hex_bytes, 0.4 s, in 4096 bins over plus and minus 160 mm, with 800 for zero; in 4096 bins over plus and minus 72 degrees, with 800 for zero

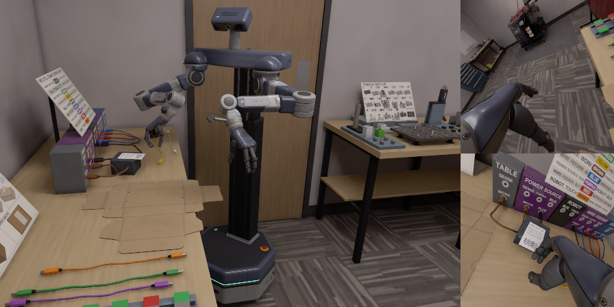R -347 535 1549, 7 99 -14, -99 9 11, 25, tips 15 27 125, 24 67 125, 6 67 126, -10 40 66, -22 39 59. L 47 486 1188, -5 100 -5, -65 0 76, 96, tips 15 12 123, 24 -104 125, 6 -106 125, -10 -40 66, -21 -39 59. Base. Camera 667, 1 35 94, 100 -2 0

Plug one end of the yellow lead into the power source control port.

3F48889227587BF789BF38008008008008008008008008008008008008008008008008057FE800800800000800800800800800800800800800800800800800800800800800800
